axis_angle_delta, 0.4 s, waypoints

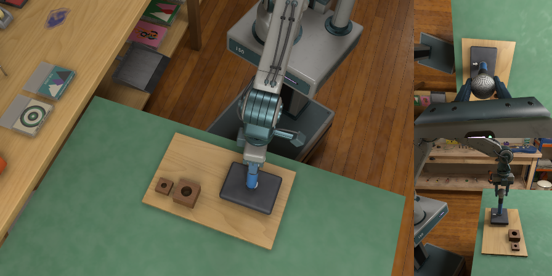R 550 257 206, 0 1 -100, 90 44 0, 48. Camera 980 495 1172, -36 -33 -87, -63 78 -3

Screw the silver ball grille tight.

position: 0.0 -0.1 0.0; rotation: 0.00 0.00 -1.00 39.1; gripper: 4.4
